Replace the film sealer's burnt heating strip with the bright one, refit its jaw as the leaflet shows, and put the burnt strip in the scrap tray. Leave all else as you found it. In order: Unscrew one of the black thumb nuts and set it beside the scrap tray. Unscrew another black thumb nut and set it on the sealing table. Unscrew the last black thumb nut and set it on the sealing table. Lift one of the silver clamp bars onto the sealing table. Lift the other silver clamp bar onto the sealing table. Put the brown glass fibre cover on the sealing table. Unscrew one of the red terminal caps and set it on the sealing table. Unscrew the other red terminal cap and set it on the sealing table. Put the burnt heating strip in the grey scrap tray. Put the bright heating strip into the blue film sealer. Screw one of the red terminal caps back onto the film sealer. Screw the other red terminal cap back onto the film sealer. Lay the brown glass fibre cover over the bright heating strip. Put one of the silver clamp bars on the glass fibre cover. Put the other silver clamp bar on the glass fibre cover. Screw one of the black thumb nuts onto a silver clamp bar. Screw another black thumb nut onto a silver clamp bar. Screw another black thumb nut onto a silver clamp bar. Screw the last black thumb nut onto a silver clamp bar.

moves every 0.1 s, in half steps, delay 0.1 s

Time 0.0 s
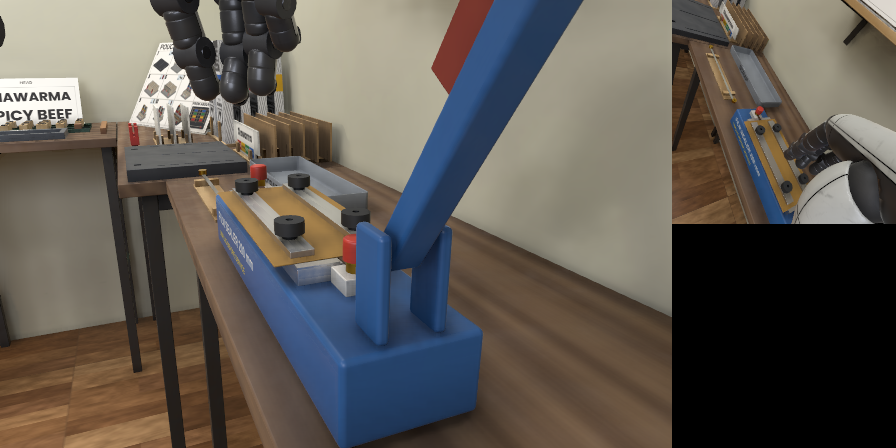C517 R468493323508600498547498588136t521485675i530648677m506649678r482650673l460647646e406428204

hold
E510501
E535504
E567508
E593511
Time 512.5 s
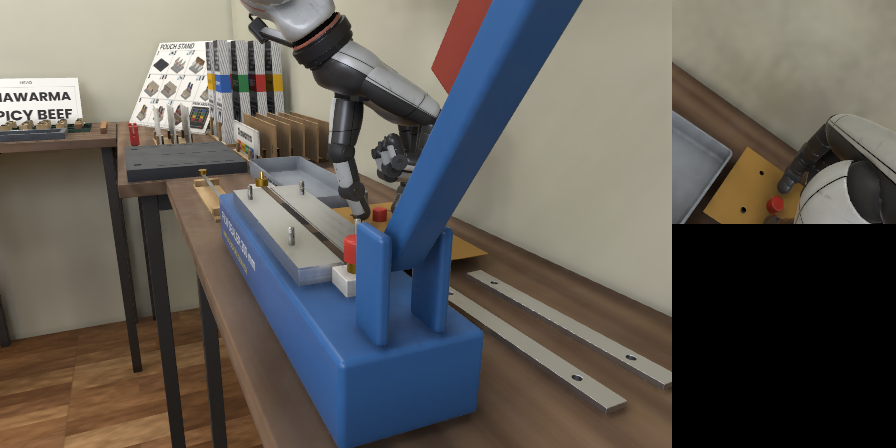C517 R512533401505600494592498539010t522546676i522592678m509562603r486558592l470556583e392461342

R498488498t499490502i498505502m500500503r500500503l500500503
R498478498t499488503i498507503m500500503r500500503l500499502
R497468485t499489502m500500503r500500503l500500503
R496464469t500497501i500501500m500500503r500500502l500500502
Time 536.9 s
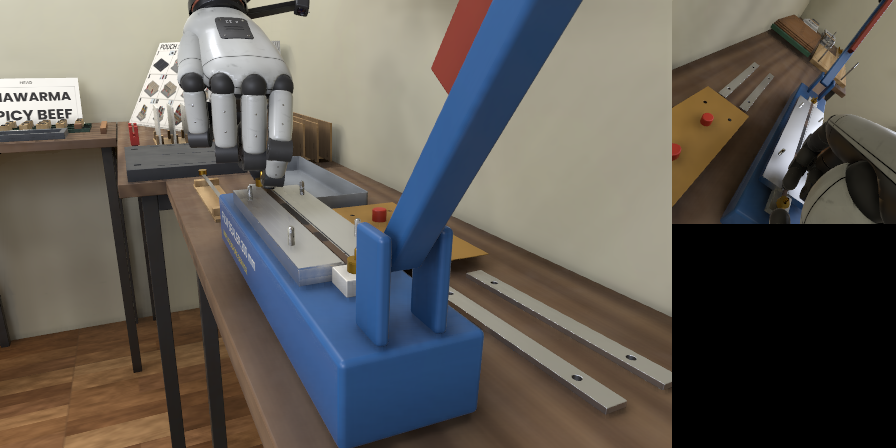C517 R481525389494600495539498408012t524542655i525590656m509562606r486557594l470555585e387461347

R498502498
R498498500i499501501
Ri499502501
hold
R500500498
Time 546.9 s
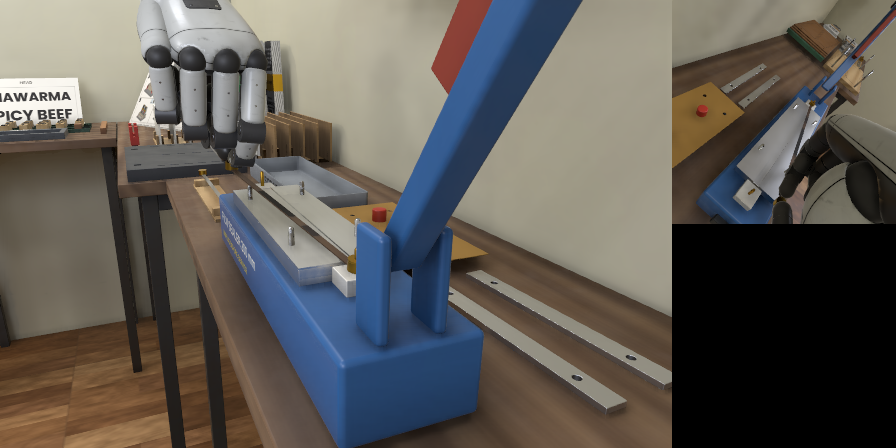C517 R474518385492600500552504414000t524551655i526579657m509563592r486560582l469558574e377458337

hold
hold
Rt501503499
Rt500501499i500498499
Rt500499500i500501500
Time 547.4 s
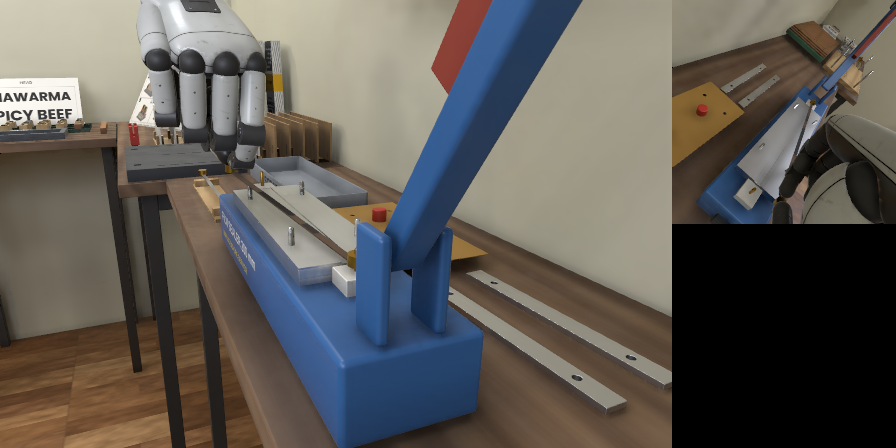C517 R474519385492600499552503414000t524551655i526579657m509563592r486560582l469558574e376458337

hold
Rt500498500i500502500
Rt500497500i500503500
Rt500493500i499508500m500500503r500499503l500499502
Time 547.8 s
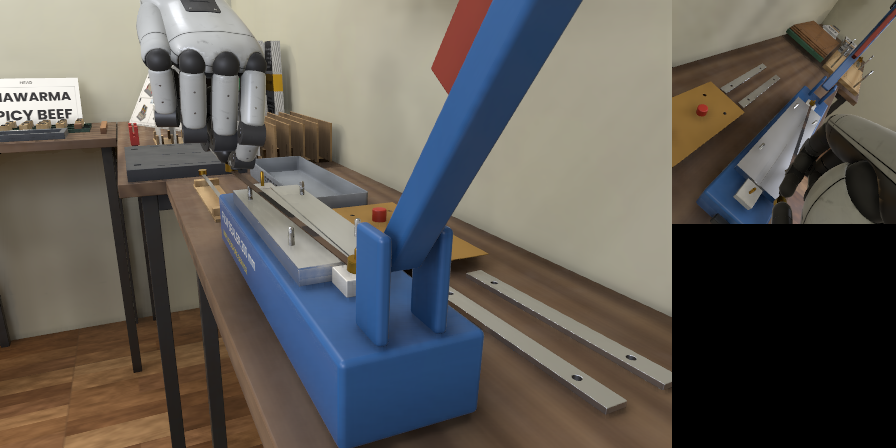C517 R474519385492600499552504414000t524550655i526580657m509563592r486560582l469558574e376458337

Rt500496500m500499508l500500504
Rm499499510r500496506l500500505
Rm499500508r500497505l500500504
Rm500500503r500498505
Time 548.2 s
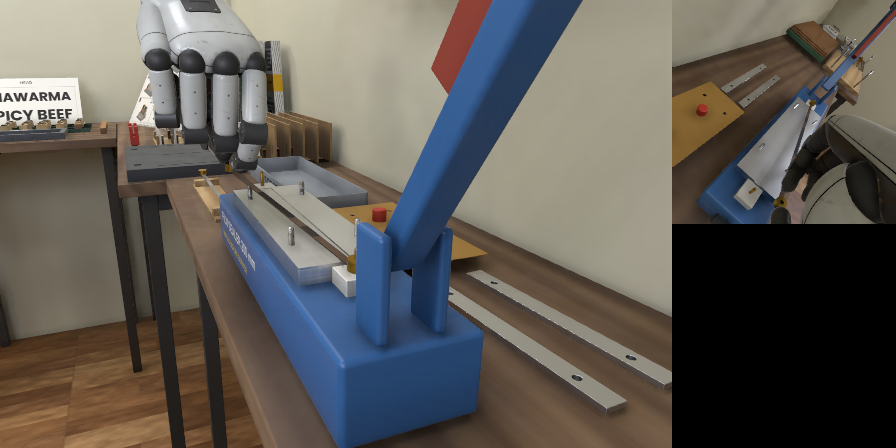C517 R474519385492600499552504414009t524544655i525588657m509562600r486558586l469558578e376458337

Rm500500502l500500502
Rm500500502r500500503l500500502
R500498500r500501502
R500494500r500501502l501499501
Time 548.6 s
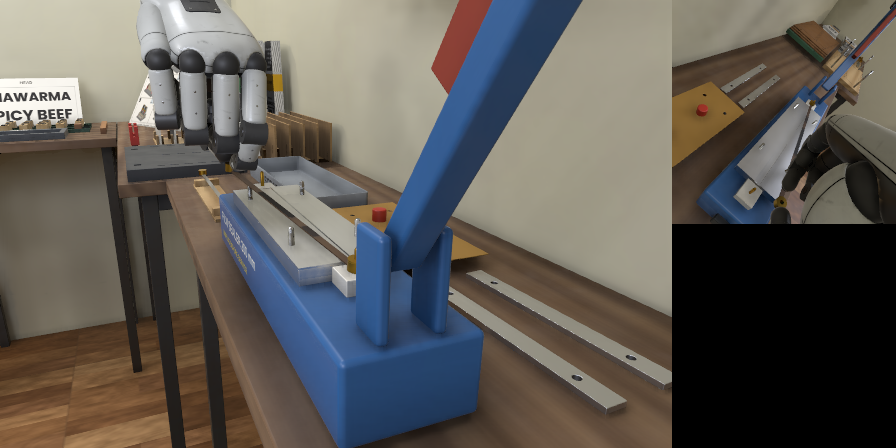C517 R474519385492600499552504414009t524545655i525588657m509561605r486556592l469558582e376458337

R500490500l501499501
R500484500
R500486500l500499501
hold
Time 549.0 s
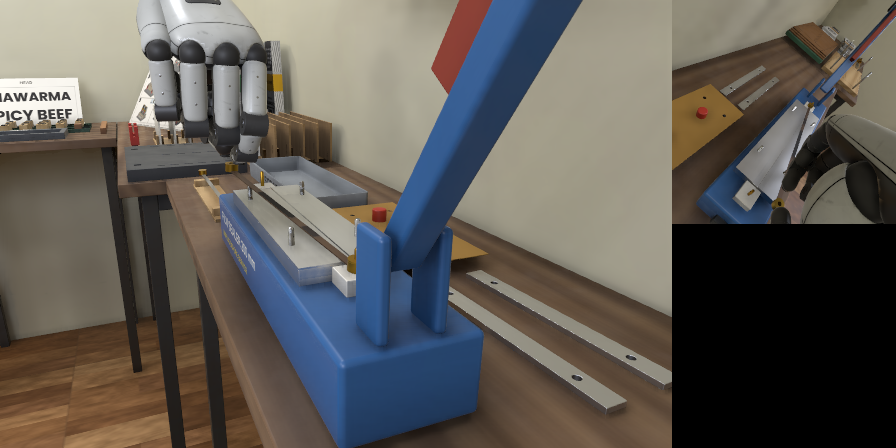C517 R474516385492600499552503414009t524545655i525588657m509561605r486557593l469557583e377458337

Rl501499501
R498500498l501499501
hold
R501496496
R503490492500498500500
R504486489500492500500
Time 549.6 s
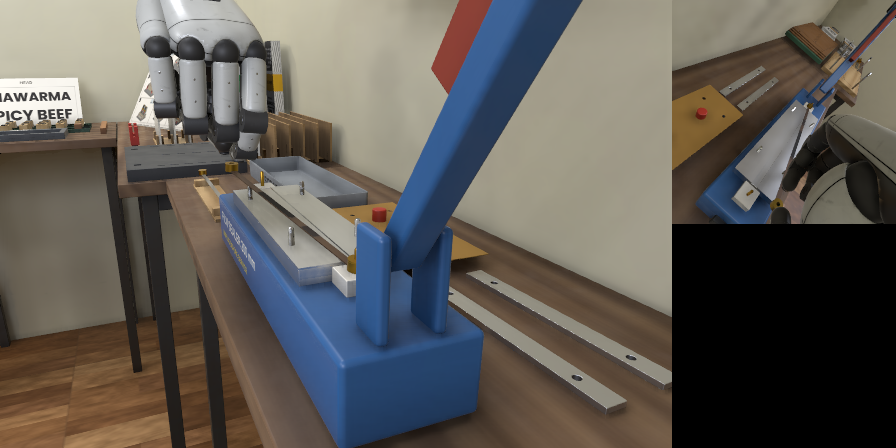C517 R474516385492600499552504414009t524545655i525588657m509561605r486557594l470555585e377458337

R504484489500482500500
R505486487498474498500
R507488483498470498500
R510492479500466498500
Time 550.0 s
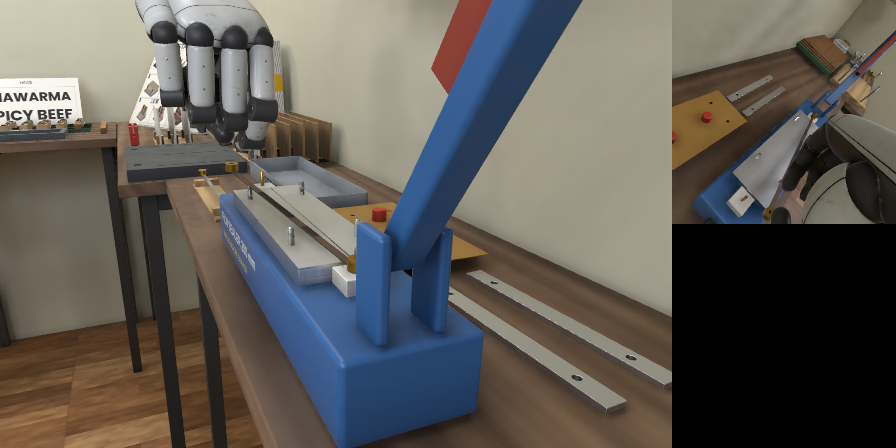C517 R475513383492600498560503420009t524545655i525588657m509561605r486557594l470555585e374458334

R512494478500464498500
R510496477500464498500
R510498481501466496500
R510498481501466496500
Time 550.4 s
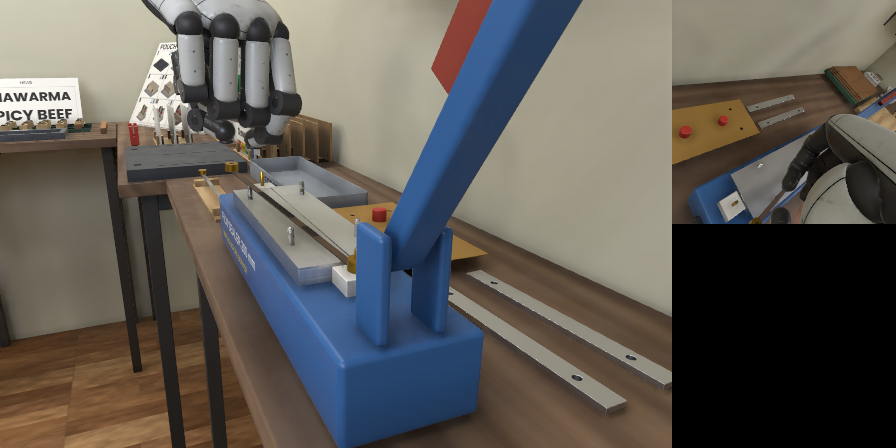C517 R477512379493600495580503441009t524545655i525588657m509562605r486557594l470555585e367458329

R510498477501466496500
R510498477501466496500
R510498479500466498500
R512498480500466498500
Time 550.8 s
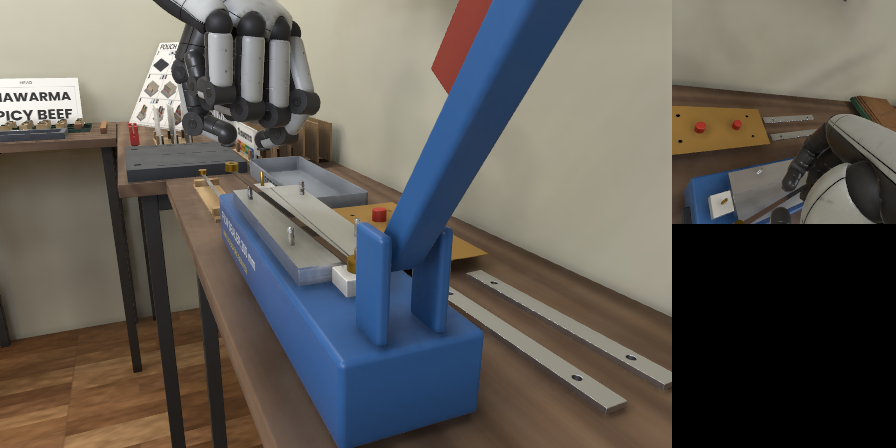C517 R478512375496600494593501464009t524545655i525588657m509562605r486557594l470555585e360459326

R512496478500466498500
R512496478503466496500
R512498478503466496500
R512500478500466498500
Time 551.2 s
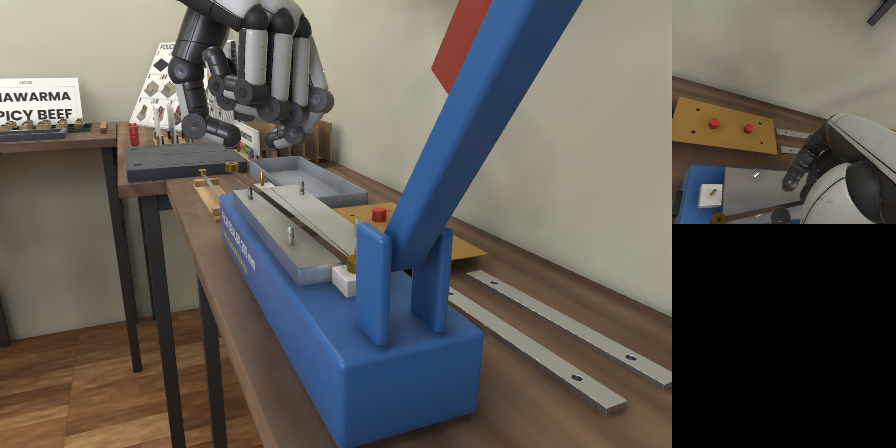C517 R481512370498600493599501489009t524545655i525588657m509562605r486557594l470555585e355460325

R510498479500466498500
R510498479501466496500
R510498477501466496500
R510498477500466498500
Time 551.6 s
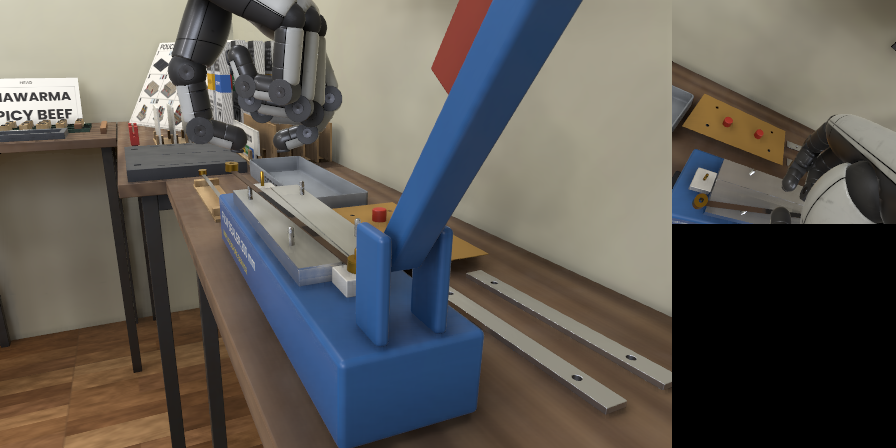C517 R482512366501600493599500512009t524545655i525588657m509562605r486557594l470555585e354460328

R512498478502466498500
R512498480502468498500
R512498482500472498500
R509498485500480498500
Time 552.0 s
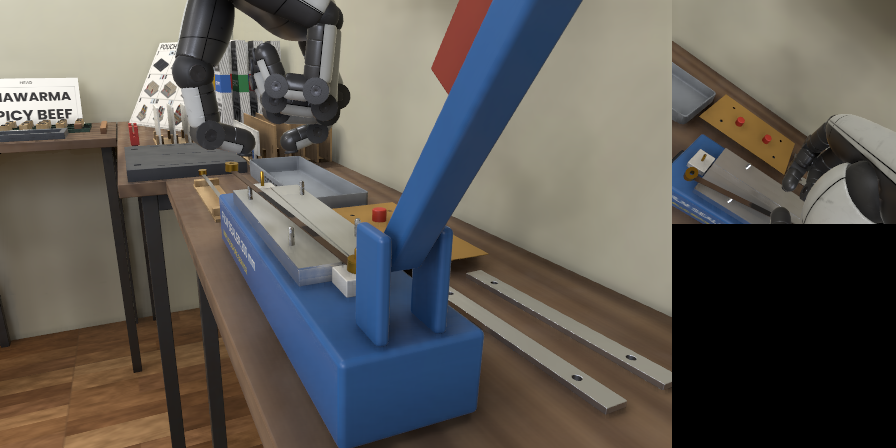C517 R485511361504600494592498540009t524545655i525588657m509562605r486557594l470555585e356459331

R506500491500486500500
R503500494500492500500
hold
hold
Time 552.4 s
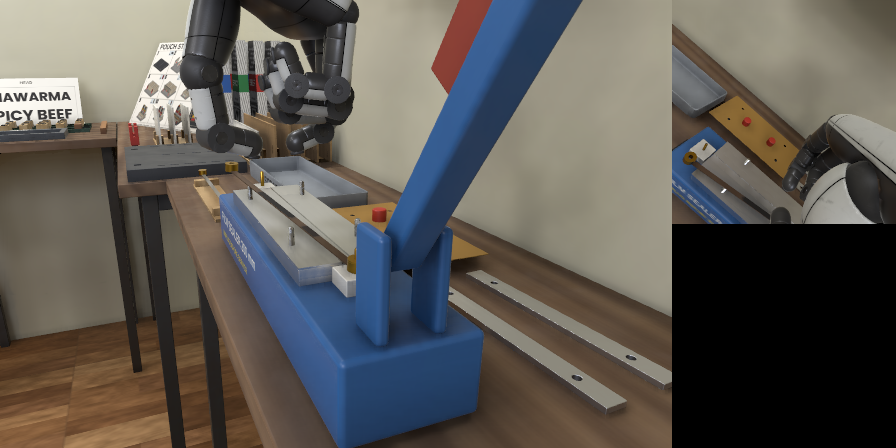C517 R486511358506600494586498551009t524545655i525588657m509562605r486557594l470555585e359459332

hold
Rt501499502i499503504m500500502
Rt501488512i498516515m499502518
Rt500471521i502537521m498516547
Rt500453518i508549514m497558565
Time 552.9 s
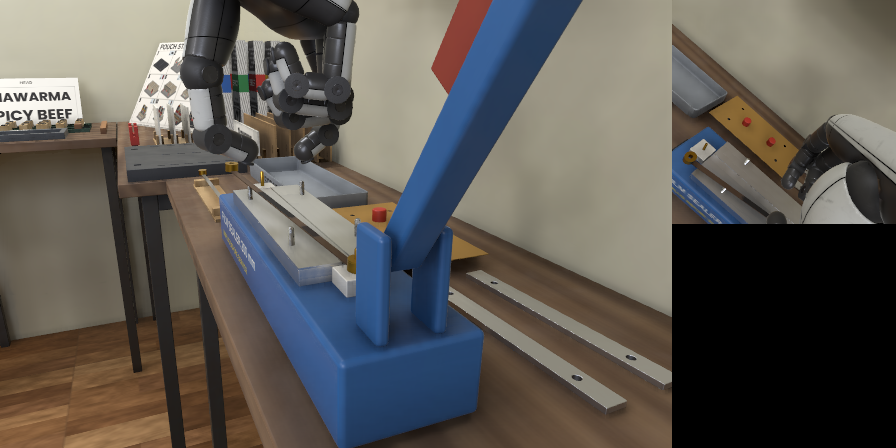C517 R486511358506600494586498551024t525536664i523601670m508562619r486557594l470555585e359459332

Rt499456507i507534504m500575548
Rt497473498i507517497m502564519
Rt497488497i503507498m503533502
hold
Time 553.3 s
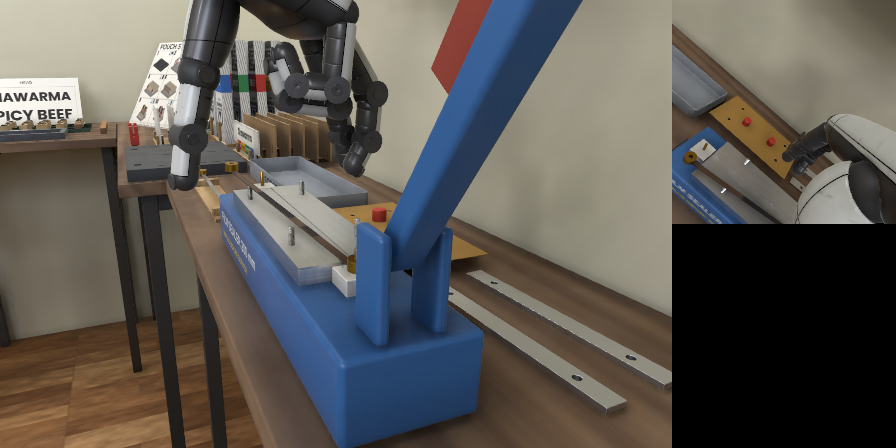C517 R486511358506600494586498551135t522487676i533645678m508642678r486557594l470555585e359459332

hold
hold
R500502500t500507502i500498501m500499500
R498506500t500513502i500493501m500493500
R498506500t500516501i500488501m500488500
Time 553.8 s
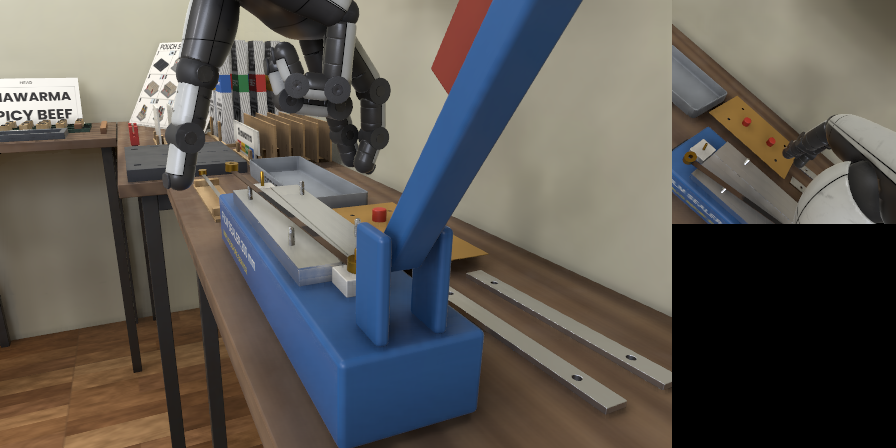C517 R486511358506600494586498551136t521486676i533649677m509649678r486557594l470555585e359459332

R498504500t500511500i501491500m500488500
R498504498t500509499i501495498m500488500
R498506498t500511500i500493499m500488500
R500506498t500513500i500490500m500488500
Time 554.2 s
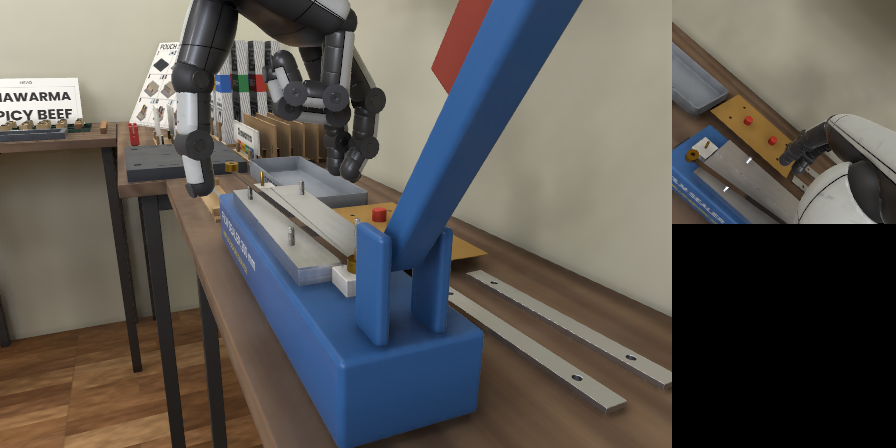C517 R486513358506600494586498551109t521503677i534635678m509633678r486557594l470555585e359459332

R500506500t500512500i500488500m500488500
R500504500t500510500i500489500m500488500
R500504500t500509500i500489500m500488500
Rt500509500i500488500m500488500
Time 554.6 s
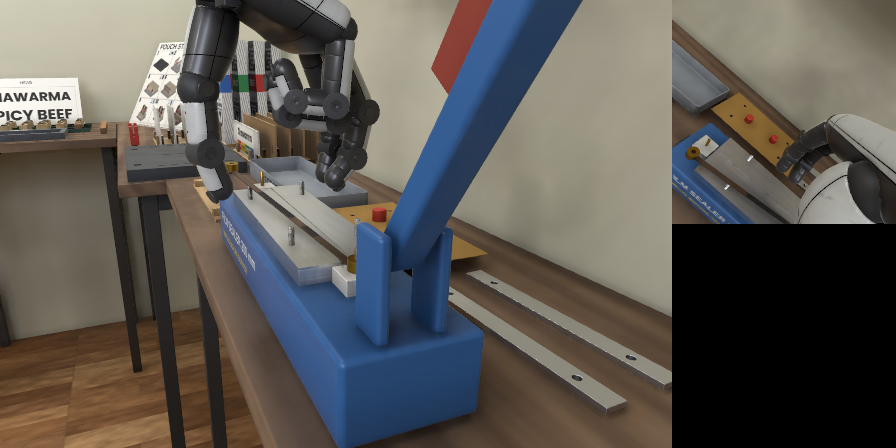C517 R486514358506600494586498551079t521519677i534620678m509617678r486557594l470555585e359459332

Rt500508500i500488500m500488500
Rt500509500i500488500m500488500
Rt500509500i500488500m500487500
Rt500510500i500487500m500487500
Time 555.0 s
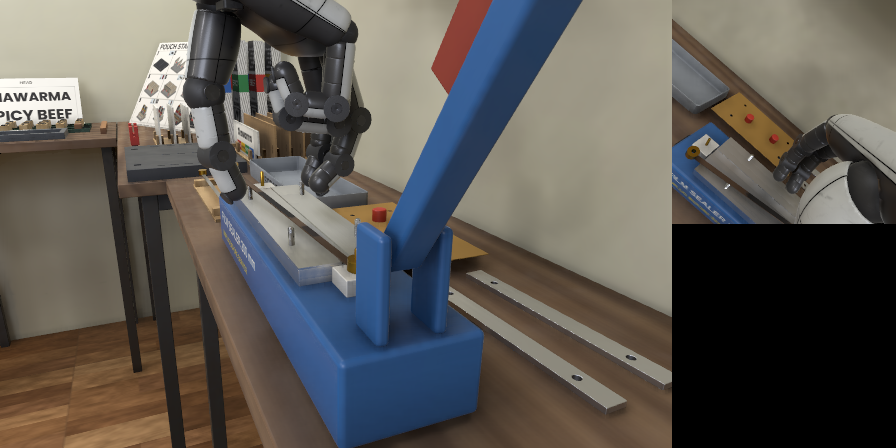C517 R486515358506600494586498551052t521529677i534605678m509601678r486557594l470555585e359459332

Rt500510500i500487500m500489500
Rt500511500i500493500m500494500
Rt500504500i500494500
Rt500504500
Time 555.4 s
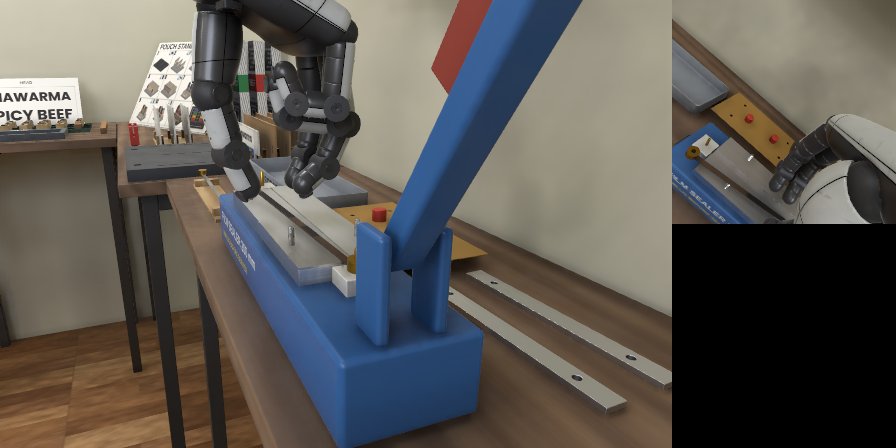C517 R486514358506600494586498551024t521542677i534589678m509587678r486557594l470555585e359459332

Rt500502499i500497499m500498499
Rt500502500i500499500m500500499
R498504498t500502500
R500506498500498500500t500501500m500501500
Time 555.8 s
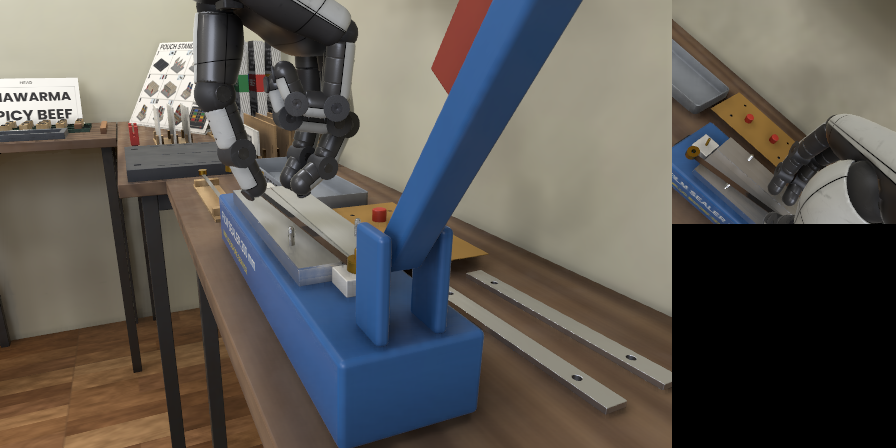C517 R486514358506600494586498551018t522546676i534586678m509585677r486557594l470555585e359459332

R500508500
R500510500
R500510500
R500508498500498500500
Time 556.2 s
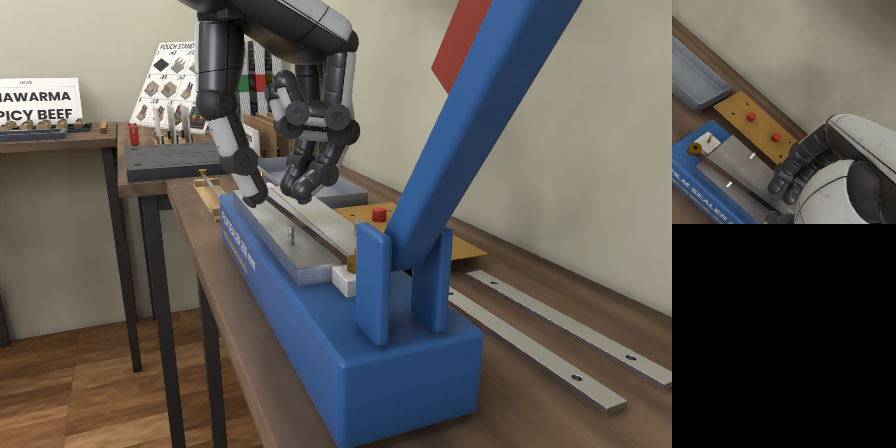C517 R486516358506600494586498552018t522547676i534586678m509586677r486557594l470555585e359459332

R500506500
hold
hold
hold
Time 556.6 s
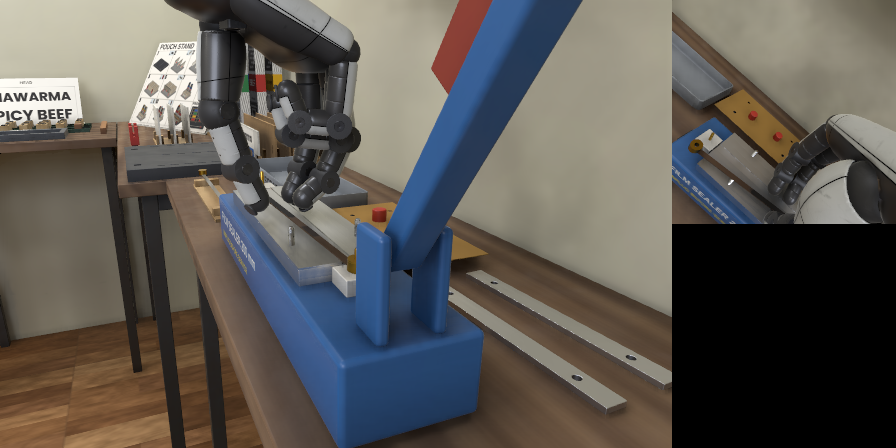C517 R486518358506600494585498552018t522547676i534586678m509586677r486557594l470555585e359459332

R498498498
R498500498
hold
R500502498
hold
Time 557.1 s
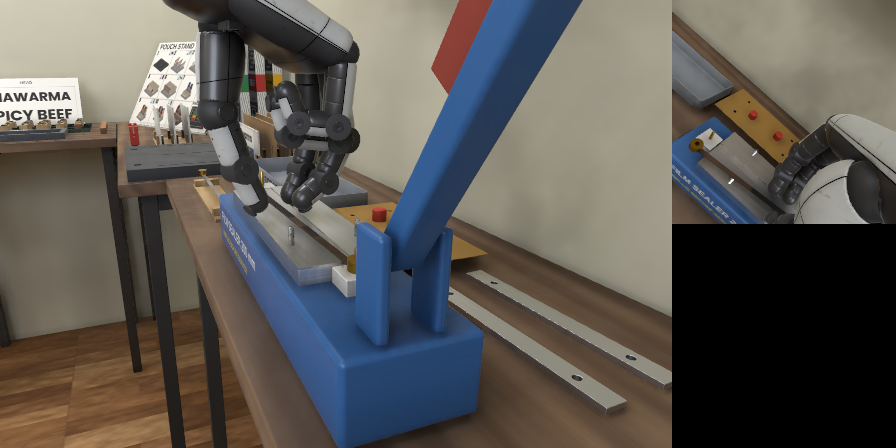C517 R486518358506600494585498552018t522547676i534586678m509586677r486557594l470555585e359459332

R500502500
hold
R500502500
R500502500
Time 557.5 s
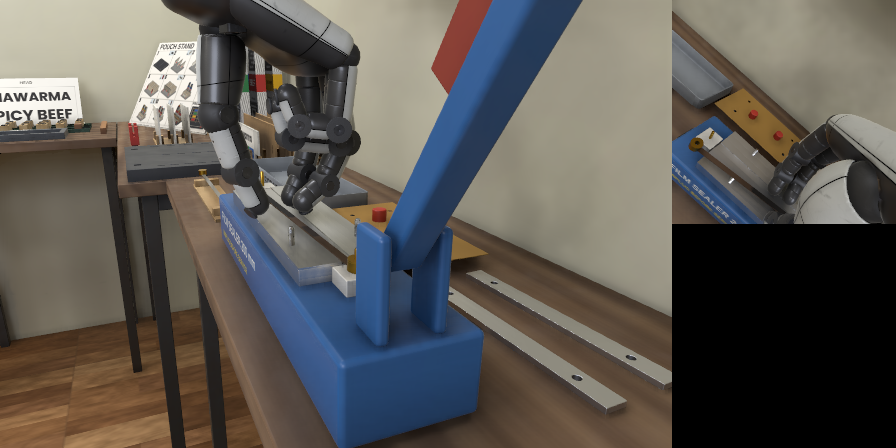C517 R486518358506600494585498552018t522547676i534586678m509586677r486557594l470555585e359459332

R498502500
R498502500
R498502500
R500502500
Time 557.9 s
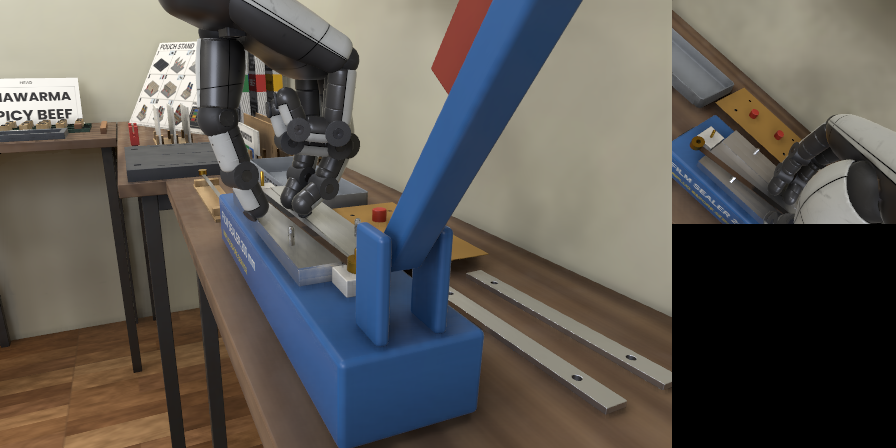C517 R486519358506600494585498552018t522547676i534586678m509586677r486557594l470555585e359459332

R500500500
hold
Ri500500499
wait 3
R498498498t500503500i500499500m500498500
R500496498t500504500i500497500m500496500
Rt500504500
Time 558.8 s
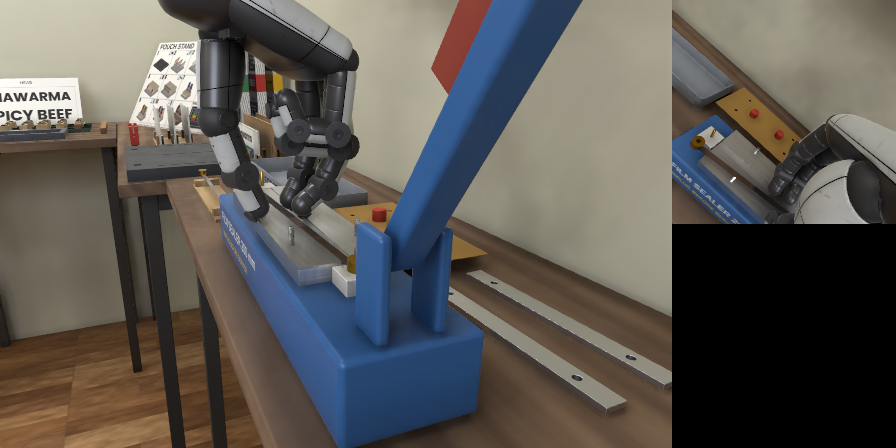C517 R486519358506600494585498552015t522549677i534585677m509585677r486557594l470555585e359459332

Rt500499500i500497500m500496500
Ri500497500m500496500
Ri500497500m500496500
Ri500497500m500496500
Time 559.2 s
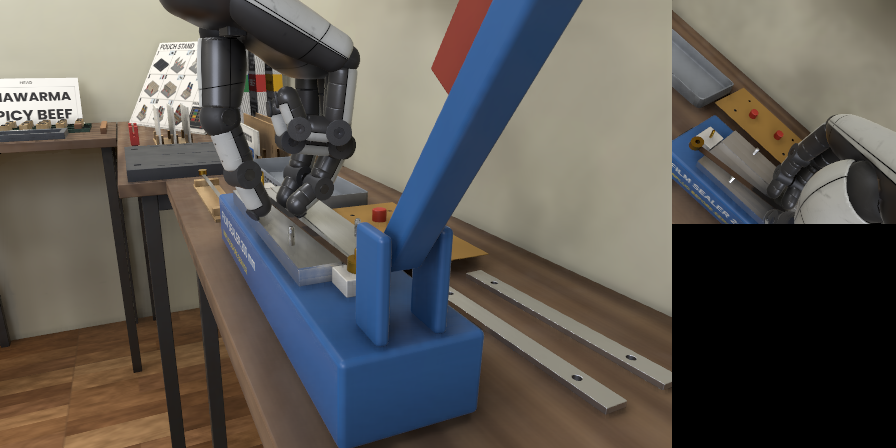C517 R486519358506600494585498552010t522549677i534581677m509579678r486557594l470555585e359459332

Ri500497500m500496500
Ri500497500m500496500
Ri500496500m500497500
hold
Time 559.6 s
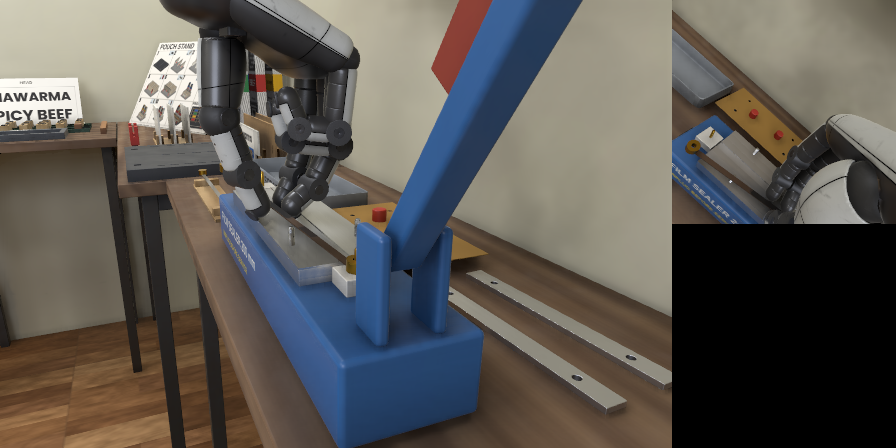C517 R486519358506600494585498552006t522548677i534577678m509575678r486557594l470555585e359459332

Rt500502500i500501500
Rt500506499i499500500m500498499r500500499l500500499
Rt500509498i499498499m500497498r500500496l501500496
Rm500497499r500500496l501501496
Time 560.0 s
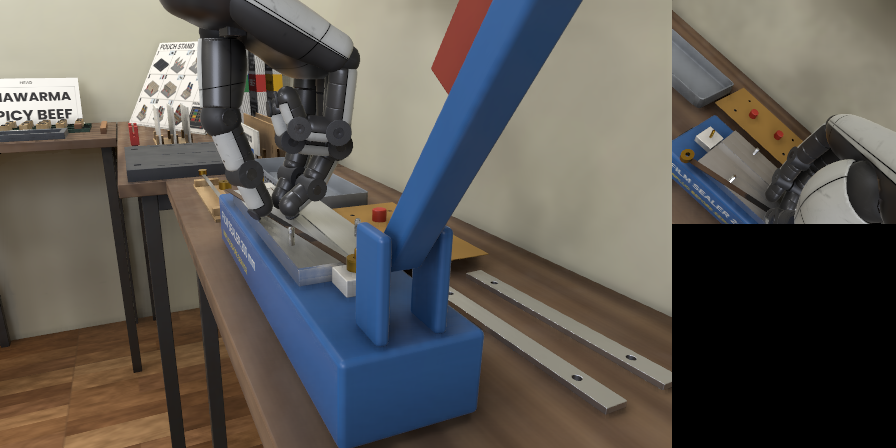C517 R486519358506600494585498552001t522552676i533576678m509573677r486557593l470555584e359459332

Rt500502501i501498501m500501501r500500502l500500502
hold
Rt499502501
Rt500504501
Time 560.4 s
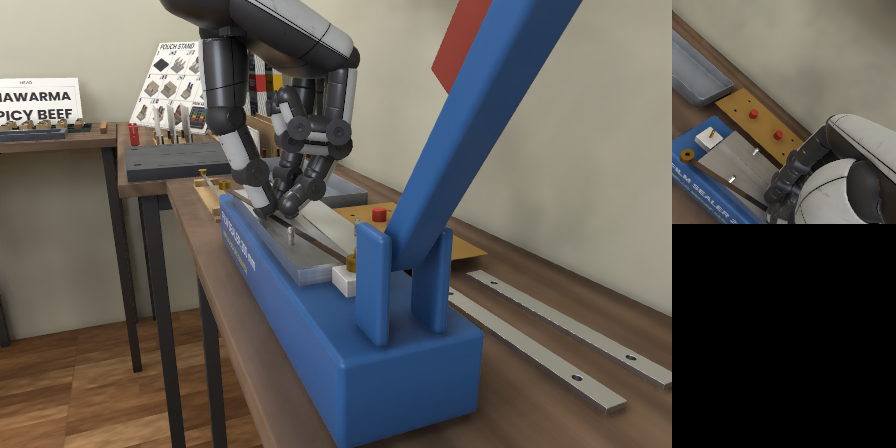C517 R486519358506600494585498552000t522556677i534573678m509573677r486557594l470555584e359459332

Rt500503499i499498499m500499500r500501499l501500499
Rt500506498i499497499m500497499r500500496l501501496
Rt500505498m500498499r500500496
Rt501507498i499497499m500497499r500500496l501500496
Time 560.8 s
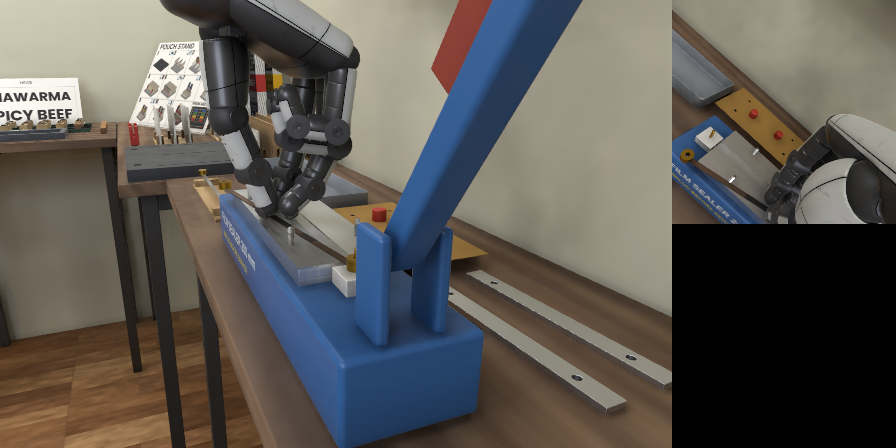C517 R486519358506600494585498552000t522558677i533572678m509572678r486557592l470556583e359459332

Rr500500496l500501497
Rr500500496l500501497
Rt500506498m499498499r500501496l500501497
Rt500505498i500498499r499501497l500501497
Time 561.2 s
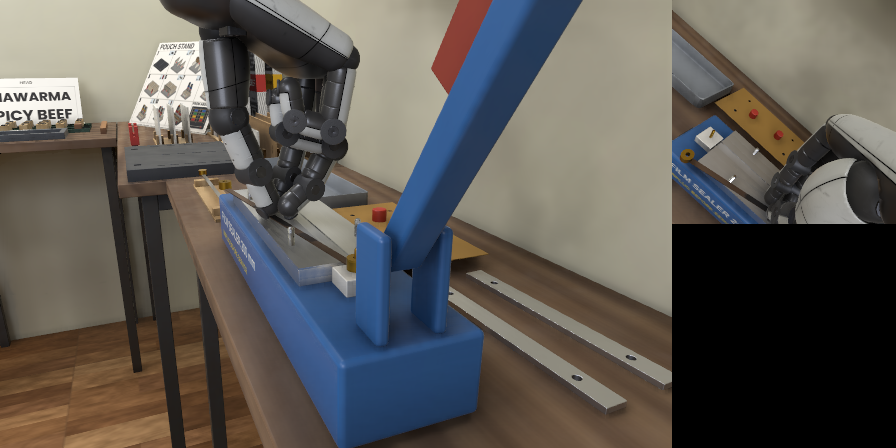C517 R486519358506600494585498552000t522558676i533572678m509572678r486557586l470557578e359459332

Rt500506498r499501497
Ri499497499l500501498
R500498500t501504498i499499499m500500499r500501500l501500500
R500496500t500496500i501507501m501507500r500500504l501499502
R500490502t500488500i501518502m501515500r500499505l501498507
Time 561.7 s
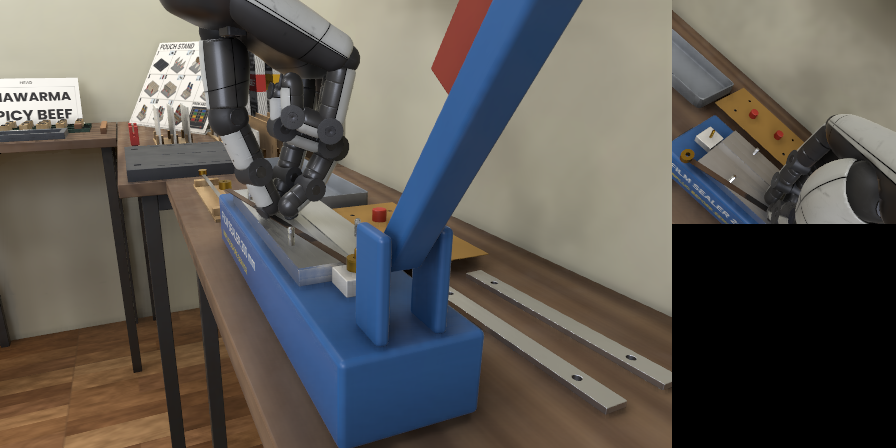C517 R486519358506600494585498552000t521558676i533572678m508572677r486558583l469558575e359459332

R499482504t500486501i501515501m500515501l500499505
R495476505500504500500i500508499r500500503l500500504
R491472506500512500500r500500503l500500503
R488476510498522498500r500500503
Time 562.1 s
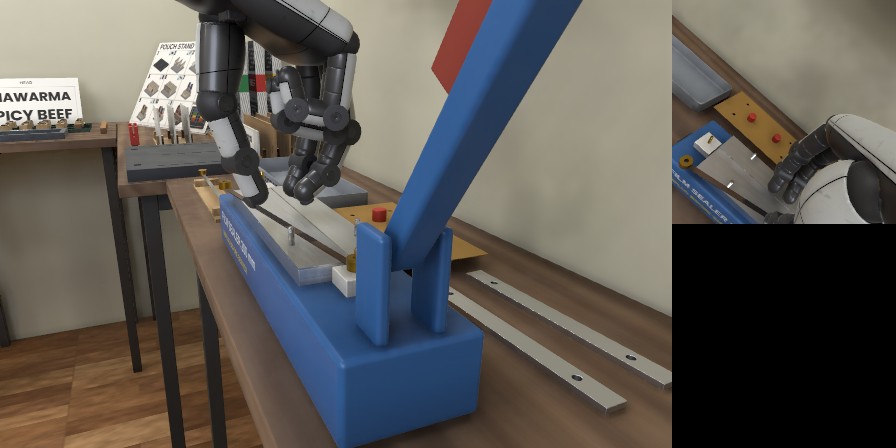C517 R486516359506600494586498551022t521545677i534588679m509588678r486557589l470557581e359459332

R485484514499530496500r500500503l500499502
R483492517499534496500r500500503
R484494519497536493500
R484496521497536493500
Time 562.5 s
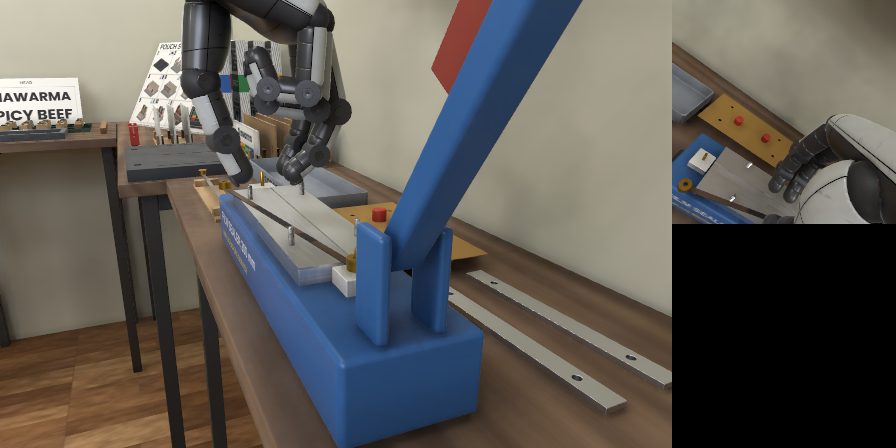C517 R483512362506600493595496532023t522544677i534588678m509589678r486557593l469556584e352460329

R483500523499536496500
R483502523499536496500
R483502523497536495500
R484498521497536495500
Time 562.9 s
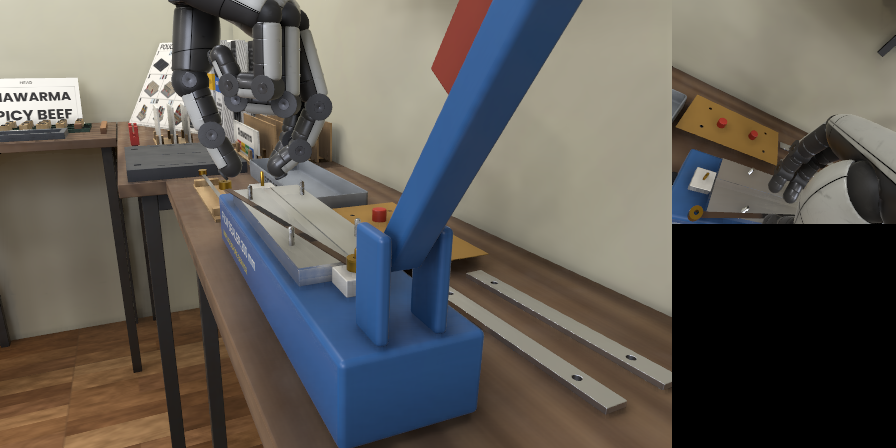C517 R480512367508599490600492505023t521544677i534588678m509589678r486557594l469556584e349461324

R486500520499536496500
R486500522499536496500
R484500521498536498500
R484500521498536498500
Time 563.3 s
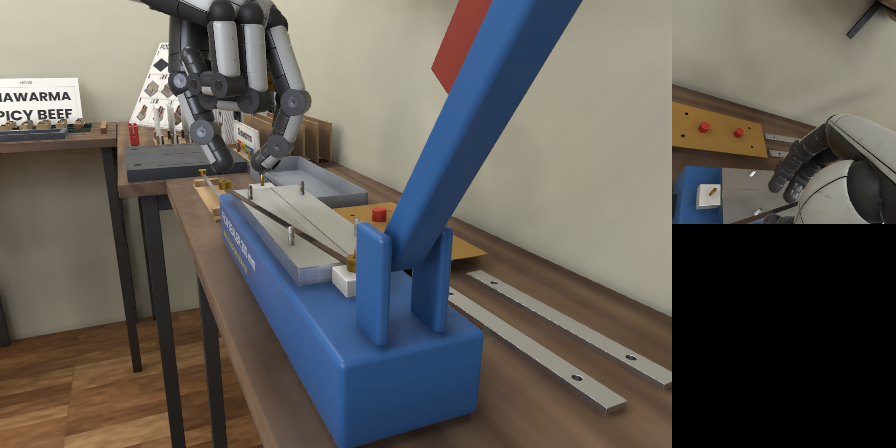C517 R477512372510599486597487478023t521544677i534588678m509589678r486557594l469556584e353461320

R486500522498536498500
R488500522498536498500
R488502522498536498500
R486504522498536500500
